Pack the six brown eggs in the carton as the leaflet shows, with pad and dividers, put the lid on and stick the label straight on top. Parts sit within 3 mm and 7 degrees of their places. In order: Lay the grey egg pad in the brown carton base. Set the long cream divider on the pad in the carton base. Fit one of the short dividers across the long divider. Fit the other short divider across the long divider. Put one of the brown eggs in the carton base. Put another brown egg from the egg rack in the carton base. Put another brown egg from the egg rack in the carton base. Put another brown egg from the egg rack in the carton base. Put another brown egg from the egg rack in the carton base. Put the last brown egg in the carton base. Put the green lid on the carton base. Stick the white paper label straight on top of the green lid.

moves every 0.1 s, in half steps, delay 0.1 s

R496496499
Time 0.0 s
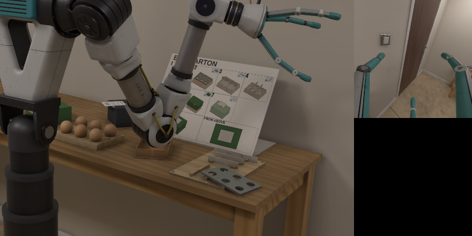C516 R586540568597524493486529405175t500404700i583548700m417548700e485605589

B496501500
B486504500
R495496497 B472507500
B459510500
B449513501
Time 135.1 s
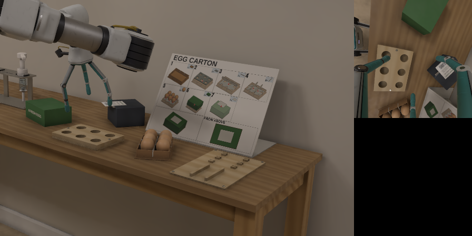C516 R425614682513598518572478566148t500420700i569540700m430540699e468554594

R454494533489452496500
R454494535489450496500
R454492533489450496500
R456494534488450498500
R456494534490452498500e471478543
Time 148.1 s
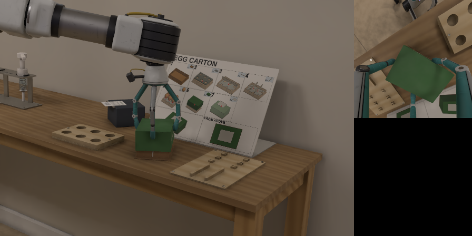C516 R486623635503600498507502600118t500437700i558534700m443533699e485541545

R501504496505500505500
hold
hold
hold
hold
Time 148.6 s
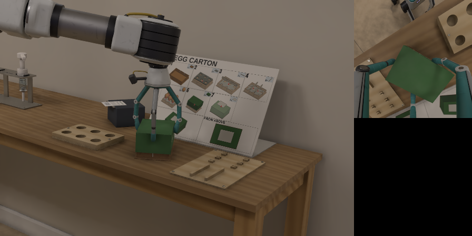C516 R486624635500600500507500600118t500437700i558534700m443533699e485541543

R498498500
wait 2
R498506500
R496512499
R496520499
R496522499
R496518499
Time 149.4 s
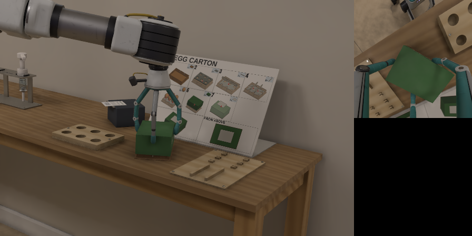C516 R486626635500600500507500600118t500437700i558534700m443533699e485542543

R498514500
hold
hold
hold
Rt500501500i495499500m505499500
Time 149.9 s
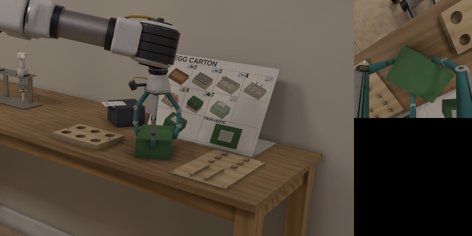C516 R486629635500600500507500600119t500437700i559534699m442534699e485543543

Rt500501500i500500501m500500501
Rt500499500i501501500m499501500
Rt500498500i501501500m499501500
Rt500497500i501501500m498501500
Rt500497500i502501500m498501500
Rt500490500i507504500m493504500
Rt500490500
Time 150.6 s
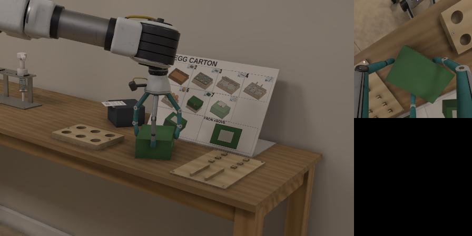C516 R486629635500600500507500600128t500432700i563536700m439536700e485543543

Ri504502500
hold
Rt500499500
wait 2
R496486499
R496472499
R496450499
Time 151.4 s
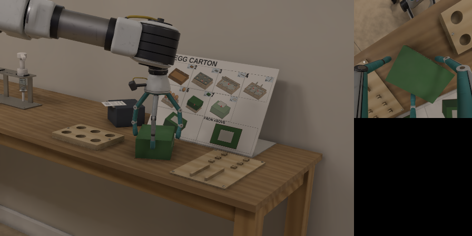C516 R486628635500600500507500600140t500424700i567538700m434538699e485543543

R498434500
R498434500
R498444500
R498464498
hold
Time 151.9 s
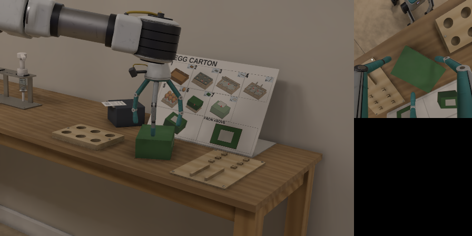C516 R486617635500600500507500600140t500424700i567538700m434538699e486540543

hold
R496496499
hold
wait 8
R489496506501494496500t500504500i495498500m505497500
R479496514504488493500t500510500i491495500m510494500
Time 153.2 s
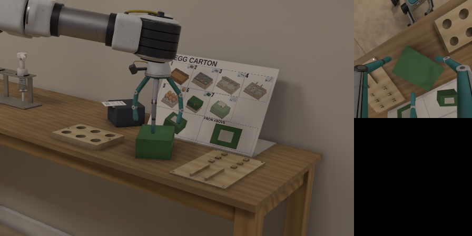C516 R486617635500600500506500600140t500424700i567538700m434538699e486539543

R466494528505476485500t500511500i490494500m511494500
R456494536506468479500t500511500i490494500m511494500
R448492542506462473500t500511500i490494500m511494500e499504533
R446492546506460471500t500511500i490494500m511494500
R446492546506460471500t500511500i490494500m511494500
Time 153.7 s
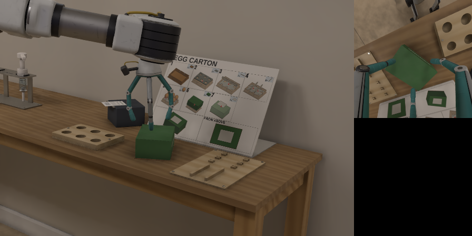C516 R480616641511599504488497599103t500441700i551529700m451529699e485541548

R444492545504458470500t500511500i490494500m510494500
R444494545502460470500t500512500i490494500m510494500
R444494545500460469500t500512500i490494500m510494500
R445494548498460469500t500512500i489494500m510494500
R446494546499460467500t500512500i489494500m510494500
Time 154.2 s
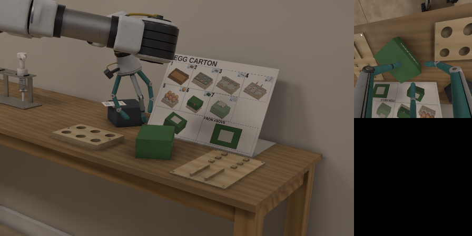C516 R471615651529595512461500592067t500460700i536520700m467519699e484543559

R446494546497462467500t500513500i489494500m510494500
R446494546495462466500t500513500i489494500m510494500
R445494548493464466500t500513500i489494500m510494500
R445496548493464466500t500506500i495497500m504497500e474506576
R446498546491464465500t500504500i495497500m504497500e472504578
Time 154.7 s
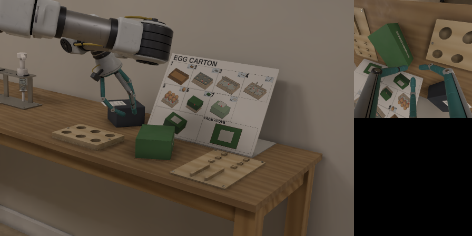C516 R462614660545587518440514579028t500481700i519511700m482510699e480546574

R446498546491464463500t500504499i496498499m504498499e467502579
R446500546489466463500t500507498i493496498m507496498
R447502546487468463500t500501500i498499500m501500500
R447504546485468462500t500497501i501500501
R447506548485470462500t500496501
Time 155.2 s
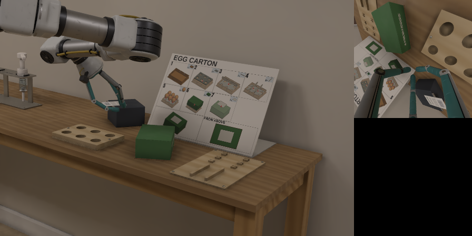C516 R453613670560576525430536562017t500486699i513508699m487507699e472547590

R447508548485470462500
R447510546483472462500
R447512546481472461500
R449514547482474459500
R449514549480476459500e429500577
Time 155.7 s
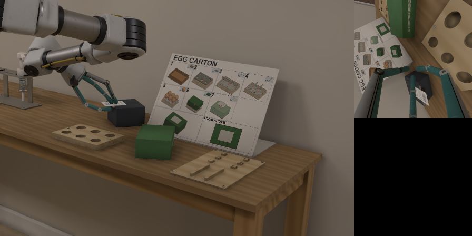C516 R444615680573562530432560542021t500483700i515508700m486508699e460548606

R449514549480476459500e425498574
R449512549478478461500
R449512547478480461500
R449514547478482461500
R449514547476482458500
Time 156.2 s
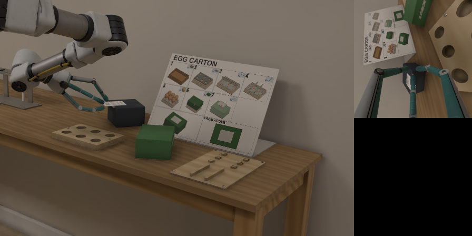C516 R436617690583545534446581522021t500483700i515508700m486508699e444549621

R449514547476484458500
R451514549476484458500
R451514547476486460500
R456514546476488460500
R467514540478492467500
